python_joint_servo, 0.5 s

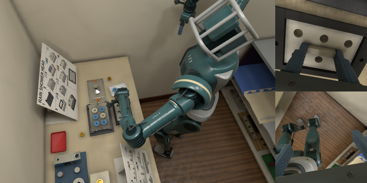R joints 13 143 12 138 146 -70 37, 249 -251 347, 0 0 -100, 0 -100 0, 110. L joints 69 65 -97 114 70 -70 95, 373 285 25, 1 0 -100, 65 -76 1, 49. Torso joints 460. Base. Camera 90 779 1195, 19 -48 -85, -89 -46 6
right.servo_j([0.232, 2.488, 0.212, 2.407, 2.543, -1.225, 0.642])
right.gripper.move(0.110)
left.servo_j([1.212, 1.127, -1.701, 1.996, 1.224, -1.222, 1.653])
left.gripper.move(0.049)
torso.move(0.460)
base.move(0.000, 0.000, 0.000)

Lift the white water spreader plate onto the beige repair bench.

right.servo_j([0.227, 2.489, 0.214, 2.405, 2.543, -1.223, 0.642])
left.servo_j([1.201, 1.120, -1.703, 1.983, 1.217, -1.212, 1.650])
left.gripper.move(0.039)
